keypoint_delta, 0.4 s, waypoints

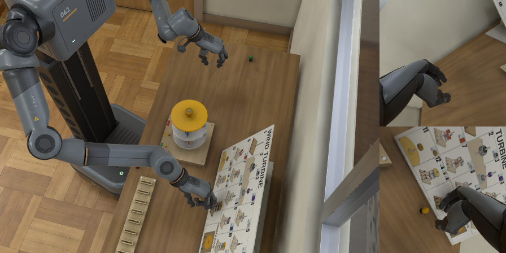R 5 1276 429, 1 91 -41, 100 -2 -2, 30, tips 17 24 123, 26 70 125, 6 70 124, -13 40 67. L 61 1181 950, 3 100 0, -99 3 10, 30, tips 17 -23 124, 26 -70 125, 6 -70 124, -13 -40 67. Base. Camera 1337, -2 87 49, 100 2 0

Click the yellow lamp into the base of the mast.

R500541527500500501500499501t500500500i500500500m500500500r500500500 L500500500495500501504500500t500500500i500500500m500500500r500500500 B500500500
